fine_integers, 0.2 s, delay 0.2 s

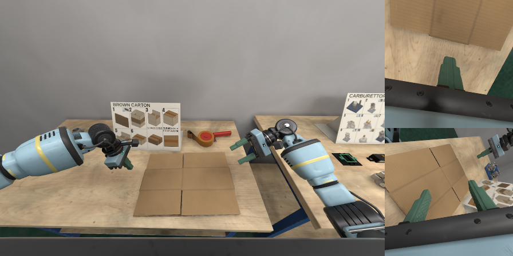R 447 -189 994, -23 85 -48, 28 53 80, 70. L 440 289 912, 1 -15 -99, -100 -2 -1, 0. Base. Head 0 41. Camera 115 0 1437, 75 0 -66, 0 -100 0
44701,-18863,99411,-1922,-24316,-13674,7000,43961,28905,91245,21662,-21333,1688,0,0,0,0,19,7226

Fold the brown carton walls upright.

44356,-19880,92328,-484,-27582,-12184,7000,43931,28887,88098,21674,-21338,1714,10,-2,-1,0,25,7227
